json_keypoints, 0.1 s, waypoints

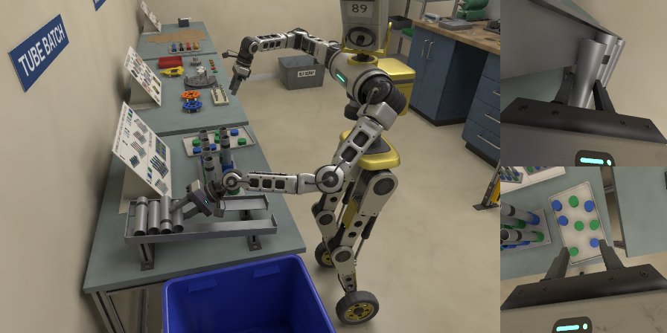R 473 -362 1067, 42 3 -91, 7 -100 0, 56. L 719 295 932, 88 6 -47, 47 3 88, 37. Base. Camera 576 1165 1665, -9 -83 -55, -99 13 -4
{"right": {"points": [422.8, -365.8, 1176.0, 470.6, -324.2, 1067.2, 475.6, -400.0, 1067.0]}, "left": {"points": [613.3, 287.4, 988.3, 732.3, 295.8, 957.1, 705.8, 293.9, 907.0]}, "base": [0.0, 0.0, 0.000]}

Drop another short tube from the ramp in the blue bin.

{"right": {"points": [423.3, -365.3, 1175.1, 471.0, -323.7, 1066.3, 476.0, -399.5, 1066.1]}, "left": {"points": [613.0, 288.8, 986.5, 729.3, 296.0, 950.0, 708.2, 295.3, 910.4]}}
